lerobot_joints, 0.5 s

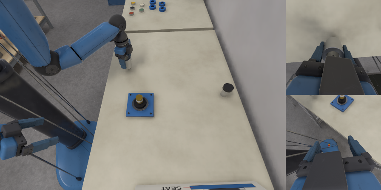R joints -29 -30 132 38 -78 -58, 237 25 173, 4 70 -71, 100 -5 0, 94. L joints 80 -11 110 0 -99 -59, 133 501 58, 0 0 -100, 34 -94 0, 58. Torso joints 807. Base. Camera 628 121 634, -40 39 -83, 76 64 -7
{"right_j1.pos": -29.2, "right_j2.pos": -30.0, "right_j3.pos": 132.5, "right_j4.pos": 37.6, "right_j5.pos": -77.5, "right_j6.pos": -57.9, "right_grip.pos": 100, "left_j1.pos": 79.6, "left_j2.pos": -10.6, "left_j3.pos": 109.7, "left_j4.pos": 0.1, "left_j5.pos": -99.1, "left_j6.pos": -59.4, "left_grip.pos": 62, "t1.pos": 807.2, "forward.pos": 0.0, "left.pos": 0.0, "turn_left.pos": 0.0}

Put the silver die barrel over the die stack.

{"right_j1.pos": -28.9, "right_j2.pos": -30.1, "right_j3.pos": 132.4, "right_j4.pos": 37.8, "right_j5.pos": -77.5, "right_j6.pos": -58.2, "right_grip.pos": 100, "left_j1.pos": 76.3, "left_j2.pos": -8.9, "left_j3.pos": 120.1, "left_j4.pos": 0.1, "left_j5.pos": -111.1, "left_j6.pos": -56.1, "left_grip.pos": 51, "t1.pos": 807.5, "forward.pos": -0.1, "left.pos": -0.2, "turn_left.pos": 0.0}
